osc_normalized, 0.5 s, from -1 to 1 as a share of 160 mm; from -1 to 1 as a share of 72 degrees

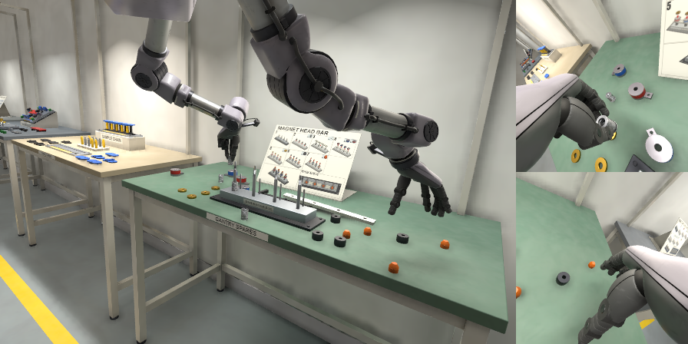R 623 9 983, 0 0 -100, 100 0 0, 96, tips 15 -12 123, 26 105 124, 5 106 125, -16 106 122, -40 102 103. L 238 601 1007, 0 0 -100, 17 -99 0, 17, tips 16 -30 124, 22 -61 125, 5 -62 125, -12 -41 57, -28 -39 52. Base. Camera 58 -614 1235, 23 95 -23, 97 -23 5

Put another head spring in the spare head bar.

[0.000, 0.000, 0.000, 0.000, 0.000, 0.000, -1.00, 0.000, 0.000, 0.000, 0.000, 0.000, 0.000, 0.000, 0.000, 0.000, 0.000, 0.000, 0.000, 0.000, 0.000, 0.000, 0.261, -0.806, 0.342, 0.000, 0.000, 0.000, 0.94, -0.004, 0.030, 0.003, 0.000, -0.015, 0.002, 0.000, -0.012, 0.006, -0.002, 0.000, 0.015, -0.002, 0.003, 0.016, 0.000, 0.000, 0.000]
